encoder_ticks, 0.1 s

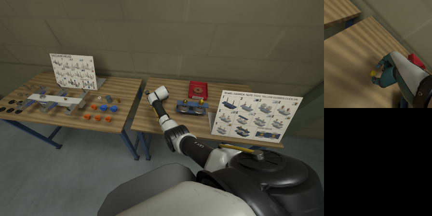R joints 37 -2 53 -22 -58 35, 636 -260 32, -1 0 -100, 88 -47 0, 19, tips 15 23 125, 15 70 125, 6 44 74, -10 40 66, -21 39 60. Torso joints 443. Base. Head -22 50. Camera 64 -32 692, 59 -24 -77, -37 -93 0
2467,2026,2651,1798,1385,2447,19,15,23,125,15,70,125,6,44,74,-10,40,66,-21,39,60,443,0,0,2048,1798,2616

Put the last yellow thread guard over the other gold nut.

2469,2026,2637,1795,1396,2452,19,15,23,124,15,70,125,6,44,73,-10,41,65,-21,39,60,443,0,0,2048,1798,2616
